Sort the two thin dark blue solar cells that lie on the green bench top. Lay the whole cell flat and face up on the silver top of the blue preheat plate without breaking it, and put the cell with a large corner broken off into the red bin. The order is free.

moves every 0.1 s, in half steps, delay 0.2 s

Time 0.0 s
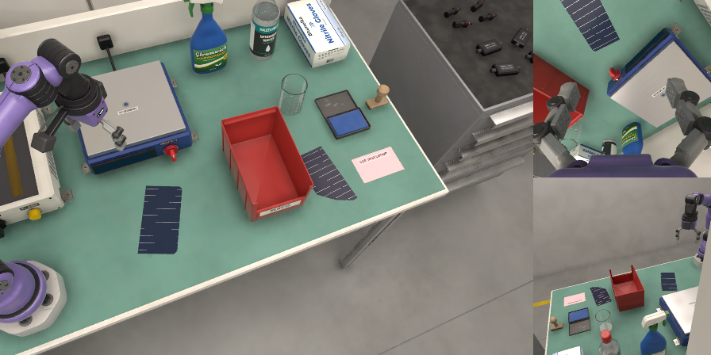C562 R438672356500600500407500538082

hold
R502504501500502500500
R506514500500508500500
R513534500500518500500
R519556501499532502500
R524576498497544501500
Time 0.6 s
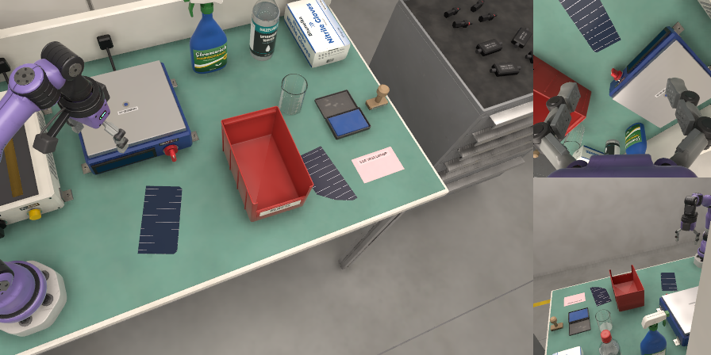C562 R439675356500600500410500544082

R524592492497552501500
R519604484497558501500
R511610476499562502500
R504612467499564502500
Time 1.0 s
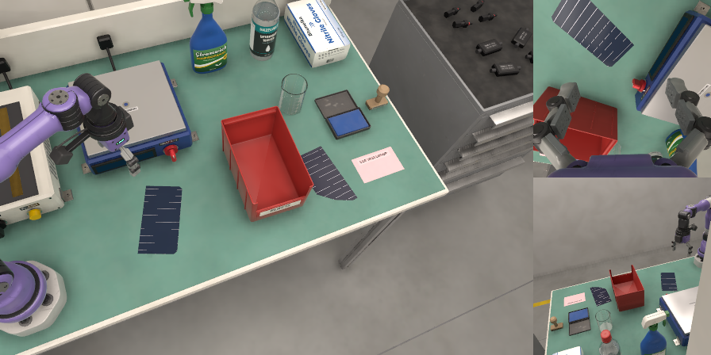C562 R444696354498600498434500575082

R495606462499562504500
R487594461499558504500
R482576463499550504500
R480558467499540502500
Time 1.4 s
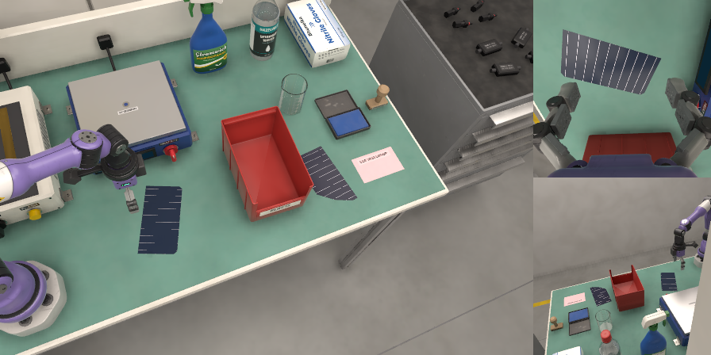C562 R444717347495600499470499595082

R483540477499528502500
R492520488499516502500
R498506495
hold
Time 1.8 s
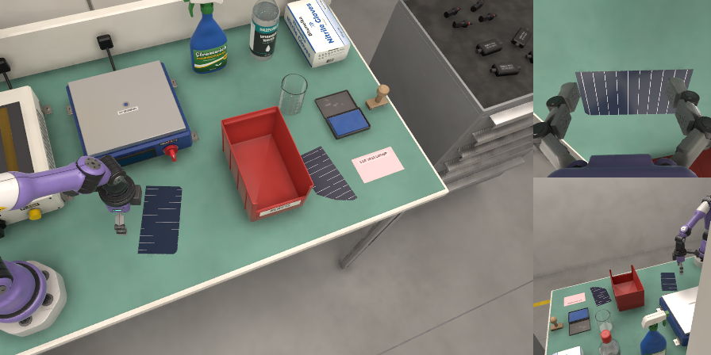C562 R440729341493600500497500600082

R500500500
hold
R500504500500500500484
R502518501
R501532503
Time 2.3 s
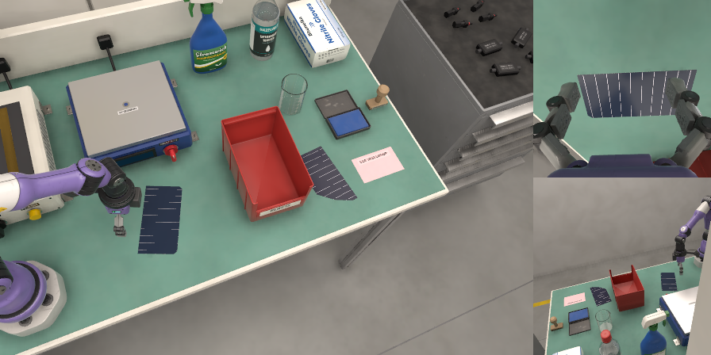C562 R440729341493600500498500600082

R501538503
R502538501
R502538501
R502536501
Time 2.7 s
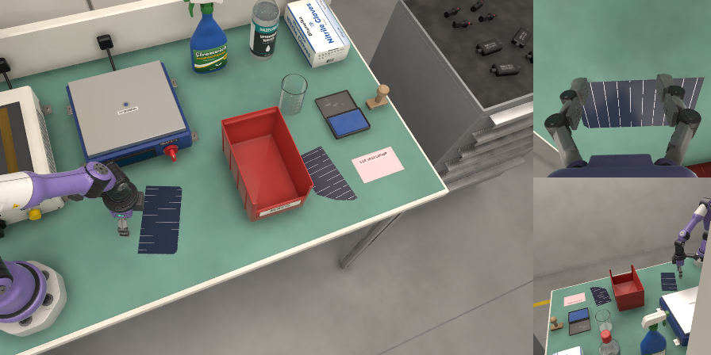C562 R441737341492600500498500600066

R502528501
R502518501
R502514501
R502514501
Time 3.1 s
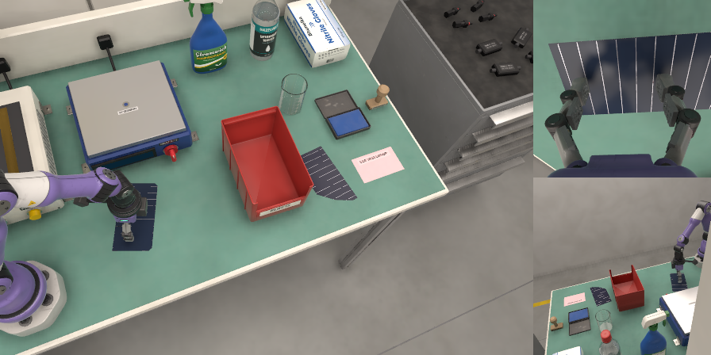C562 R441743342492600500498500600066

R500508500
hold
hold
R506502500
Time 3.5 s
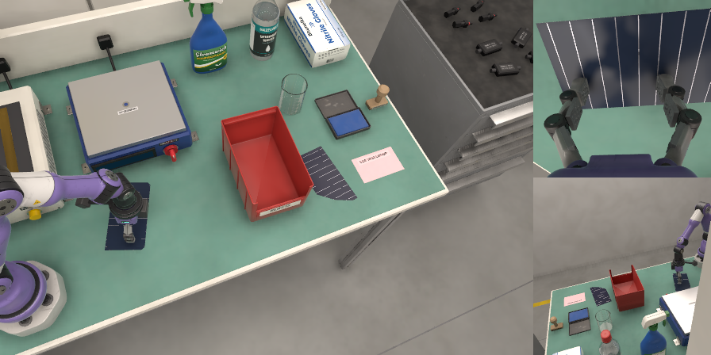C562 R441745342493600500498500600067

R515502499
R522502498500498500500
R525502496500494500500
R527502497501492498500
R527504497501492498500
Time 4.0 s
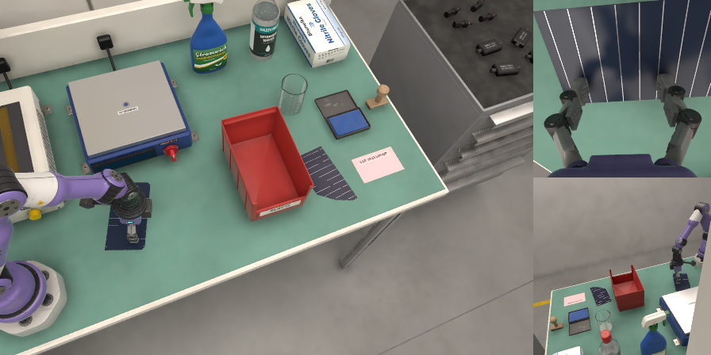C562 R445745341492600500497500600067

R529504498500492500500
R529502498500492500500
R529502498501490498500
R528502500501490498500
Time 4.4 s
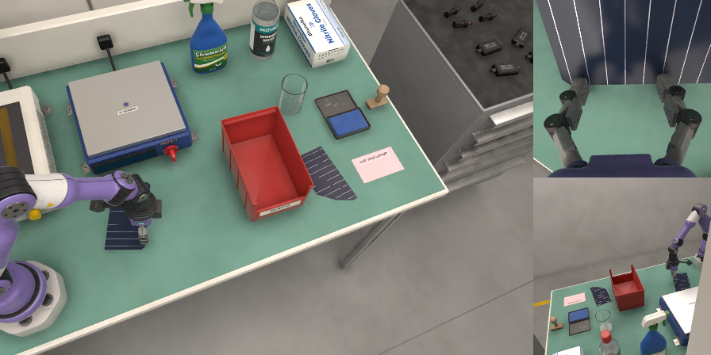C562 R450745341492600500491500600067

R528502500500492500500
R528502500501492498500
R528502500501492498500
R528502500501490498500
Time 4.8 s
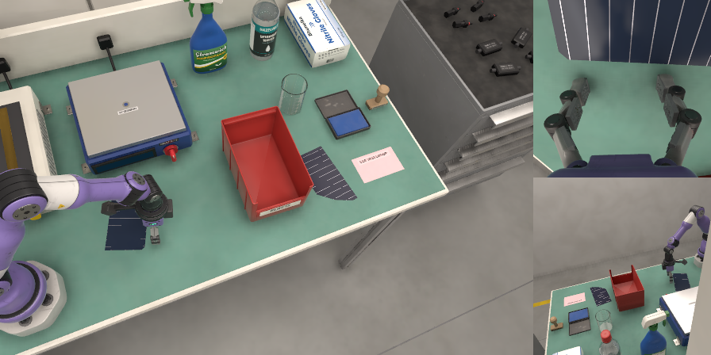C562 R456745341492600499485500599067

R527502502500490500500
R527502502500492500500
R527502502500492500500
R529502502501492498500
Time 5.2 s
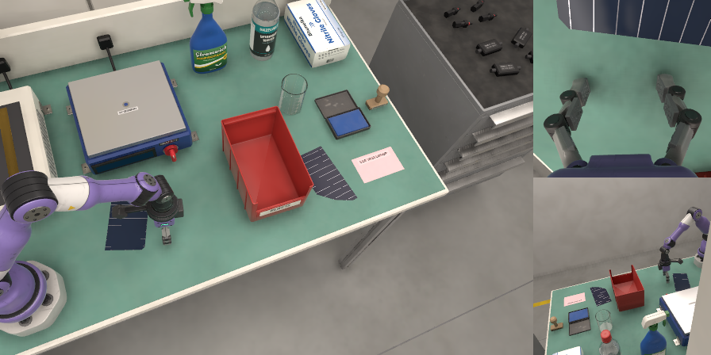C562 R462745341493600498478500597066

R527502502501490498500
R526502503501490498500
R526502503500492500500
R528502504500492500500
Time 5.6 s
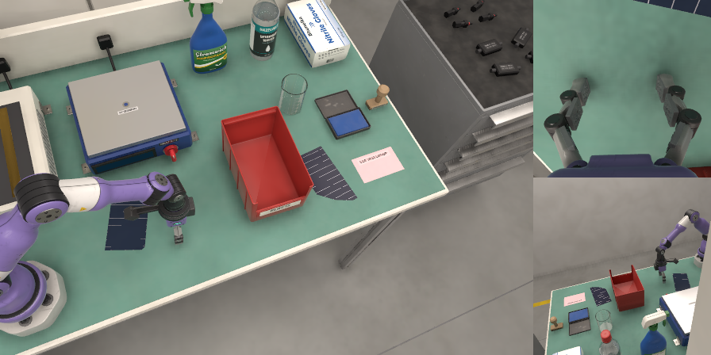C562 R468745341493600498471500596067

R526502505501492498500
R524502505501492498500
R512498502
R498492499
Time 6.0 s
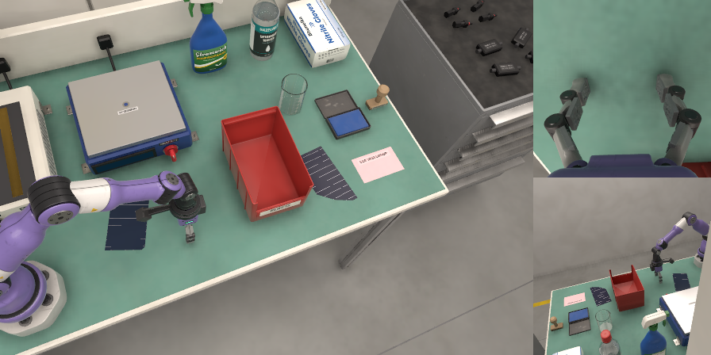C562 R474745342493600498465500594066

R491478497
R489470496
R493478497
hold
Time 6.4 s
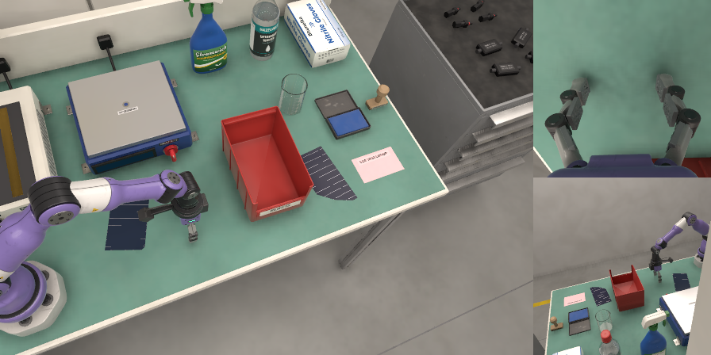C562 R473742342494600498464500593066

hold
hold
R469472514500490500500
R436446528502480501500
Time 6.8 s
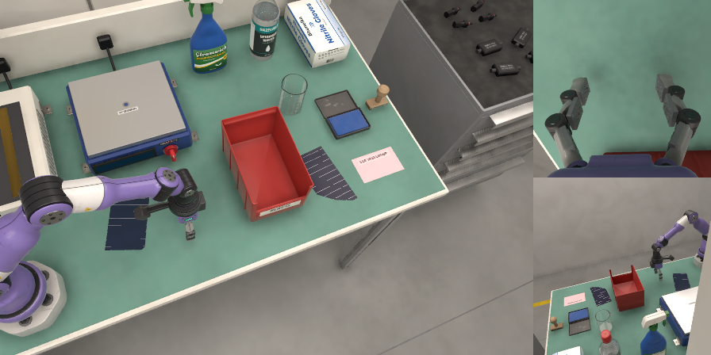C562 R473740341493600498464500593066

R417444529502476501500
R406456523502474501500
R400470516502472501500
R405480509503466503500
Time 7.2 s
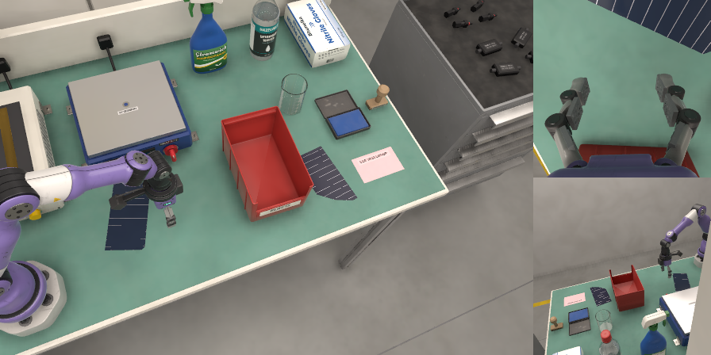C562 R456729347495600498449499586066

R441490504505442504500
R478496501505414504500
R496500500505402504500
R500500500506400502500
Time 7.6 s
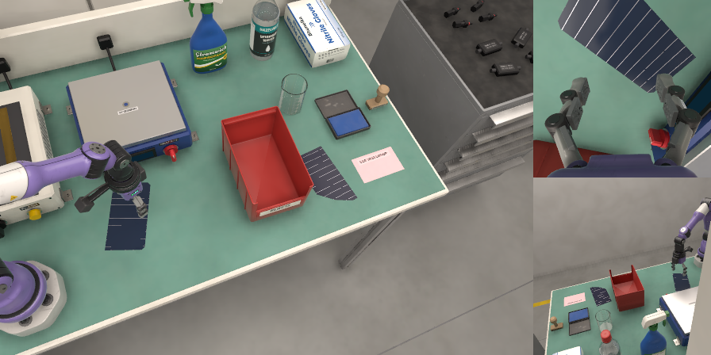C562 R443726348495600499417496555066

R500500500506400502500
R500500500506400502500
R500500500506400502500
R500500500506400502500
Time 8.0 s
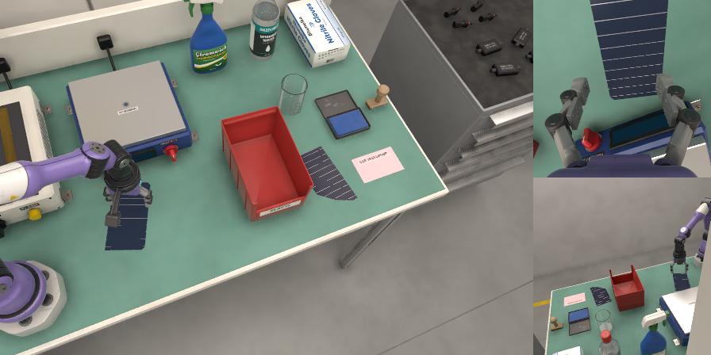C562 R443726348494600499402494482066

R500500500506400502500
R500500500506400500500
R500500500506400500500
R492500499506406502500
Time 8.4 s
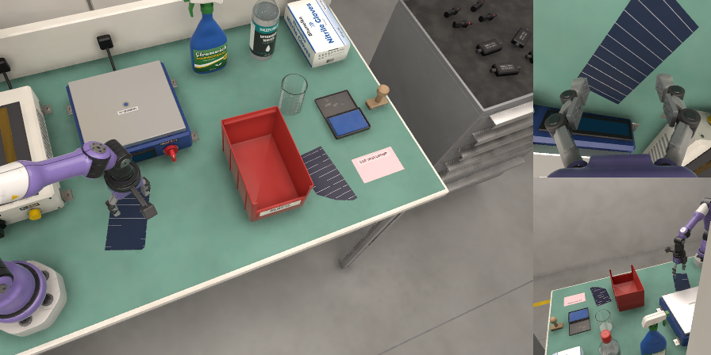C562 R443726348494600498442495419066

R455502496506432502500
R416506490504458501500
R402516483504470501500
R408522478504474501500
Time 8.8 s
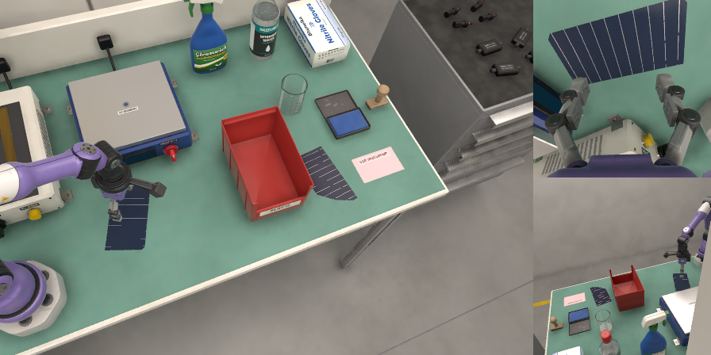C562 R436727347494600499489498401066

R444514484501486503500
R481504493
hold
hold
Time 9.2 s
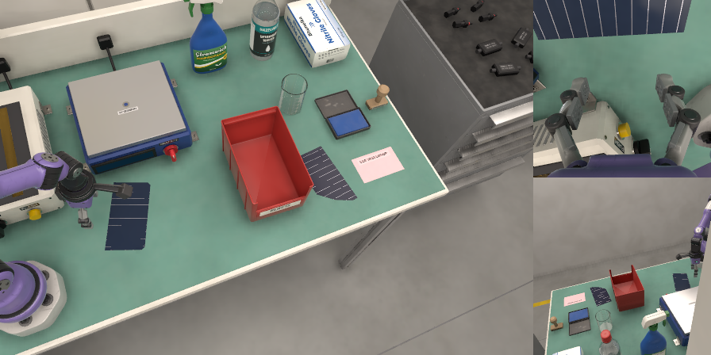C562 R420730344494600500504500400066

R504524501
R507546503
R509554503
R507550503
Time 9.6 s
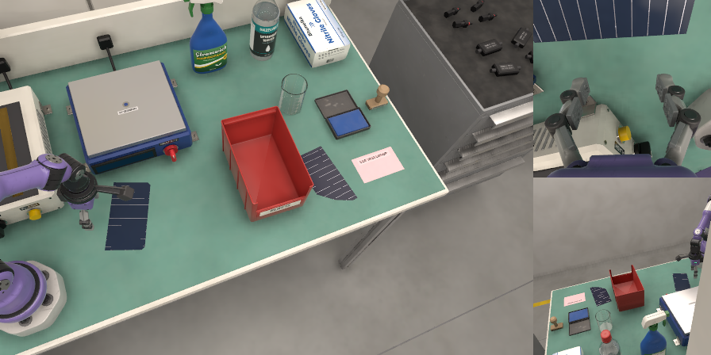C562 R421734344493600499504499400066

R506536502
R504520501
R502514501
R500514500
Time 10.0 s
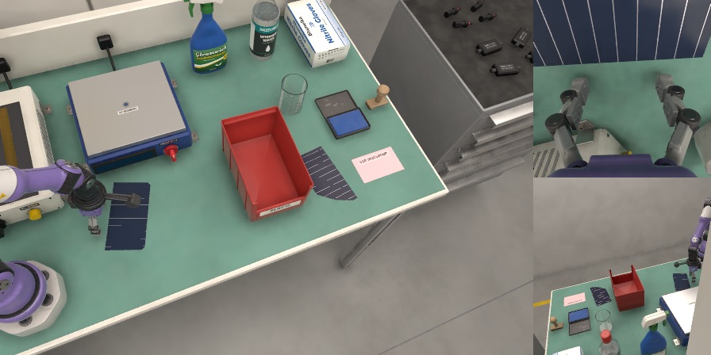C562 R423744345493600499504499400066

R500510500
hold
hold
R509502499
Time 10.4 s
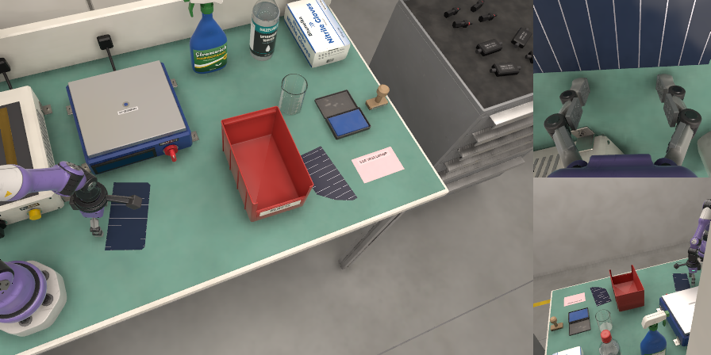C562 R423745345493600500504500400067

R515502499
R522502499500498500500
R526502499501496498500
R529502498501496498500
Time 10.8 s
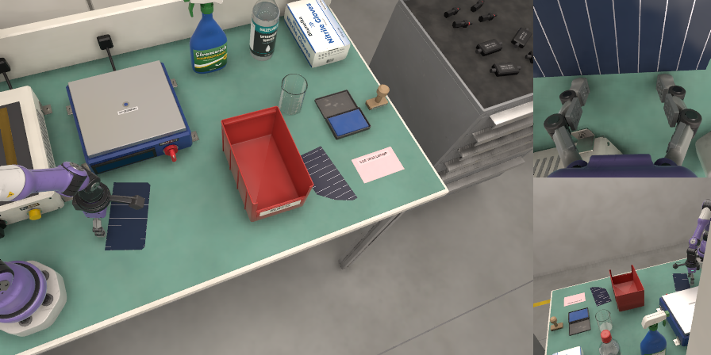C562 R425745345493600500505500400067

R529502498500494500500
R530502500500494500500
R528502500501494498500
R528502500501494498500
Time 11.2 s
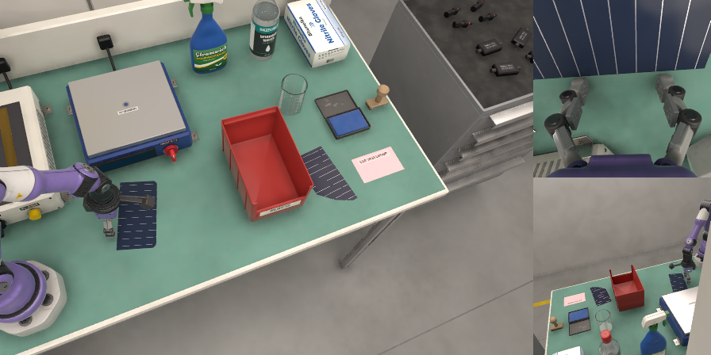C562 R431745344492600499509500400066

R528502500500494500500
R528504500501494498500
R528504500501494498500
R530502500501494498500
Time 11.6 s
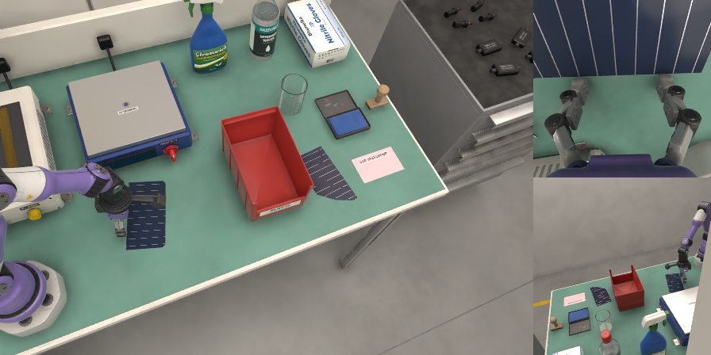C562 R436745344492600499513500401067

R529502502499494497500
R527502502498494499500
R527502502500494500500
R527502502501496498500
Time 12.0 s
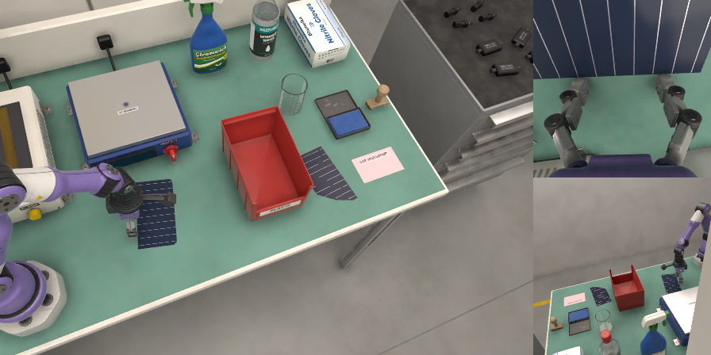C562 R442745344493600498518500402067

R529502502501496498500
R528502504501494498500
R526504503500494500500
R526502503500494500500
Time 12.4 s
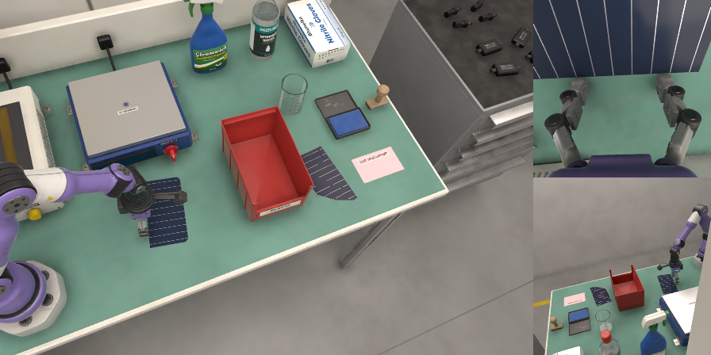C562 R448745345493600499522500402067

R526502503501494498500
R526504503501494498500
R528504504501494498500
R528502504501494498500
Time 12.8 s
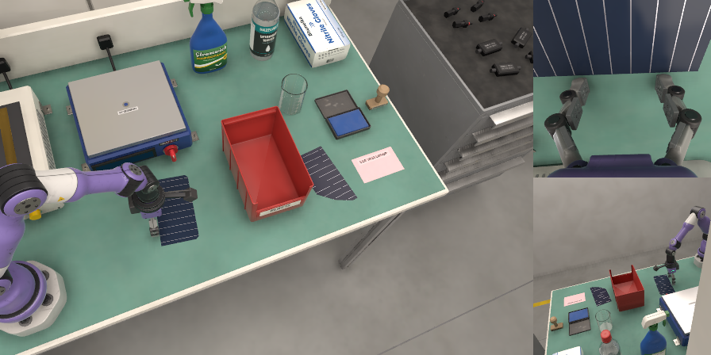C562 R453745345493600498526500403067

R528502504500494500500
R528502506501496498500
R528502506501496498500
R526502505500494500500
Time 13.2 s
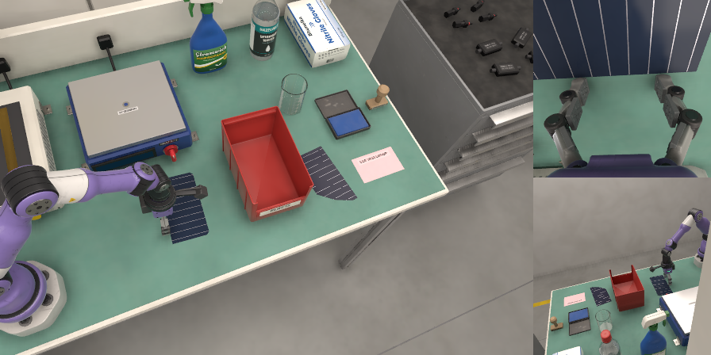C562 R459745346493600498530500405067

R528502506501494498500
R528502506501494498500
R528502506501494498500
R525504507500494500500
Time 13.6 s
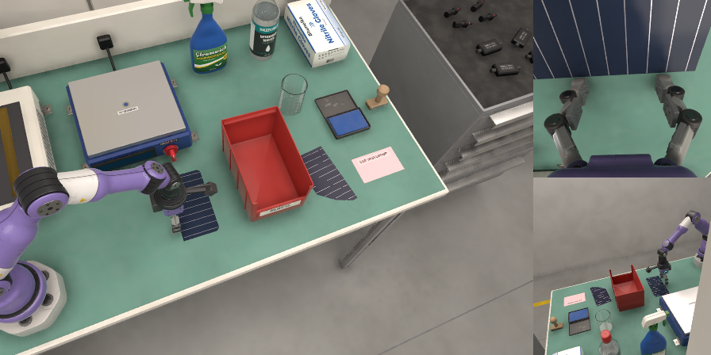C562 R466745347493600498535500406066

R523502506500494500500
R512498502
R496492499
R491478497
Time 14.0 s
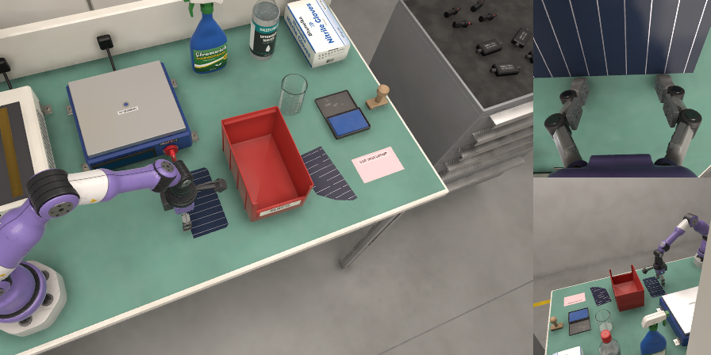C562 R470745349493600497538500408066

R491468497
R493478497
R496494499
hold
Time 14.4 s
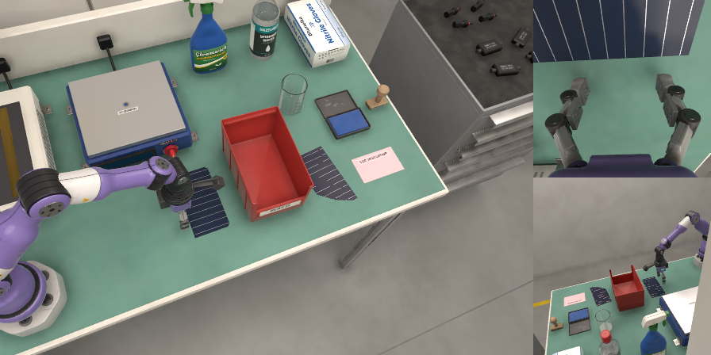C562 R468740348494600498538500408066

hold
R511474534503512497493
R520452567504526495500
R521454582506532496500
R517468581508536495504
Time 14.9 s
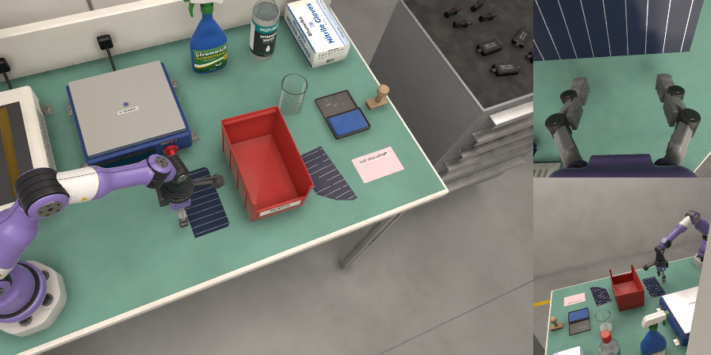C562 R469738351494600499535501406066

R509484550505558498500
R504496518500582500500
R501500503499592502500
R500500500499592504500
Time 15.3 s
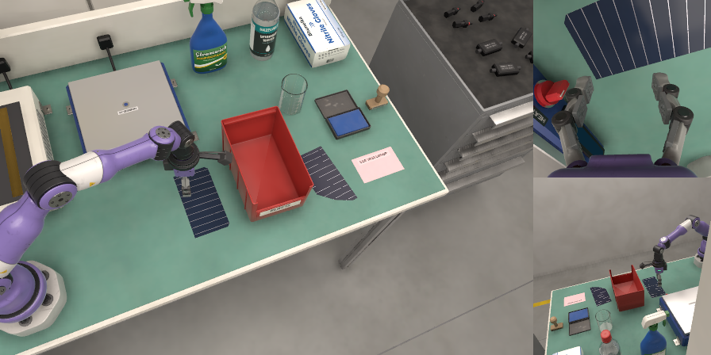C562 R472730366498600503495503400059

R500500500499592504500
R500502506499588504500
R500506534501568503500
R497514565504546501500
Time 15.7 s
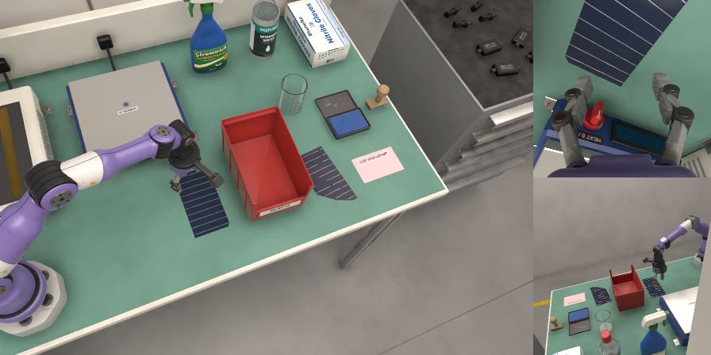C562 R472730366498600504431501427060

R491532576504536501500
R485546569501532503500
R488534543501520503500
hold
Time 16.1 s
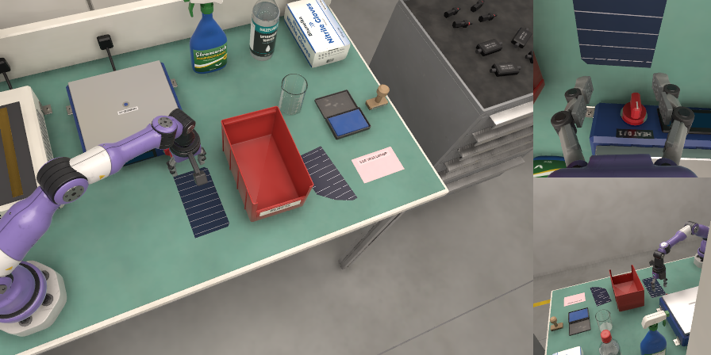C562 R471735379498600506410500456060

hold
hold
R500512500
R498522499
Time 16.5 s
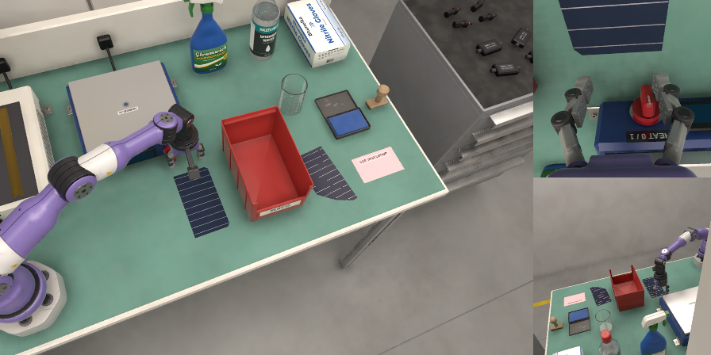C562 R470738383497600506408500462060

R498522499
R498514499
R500510500
R501510498
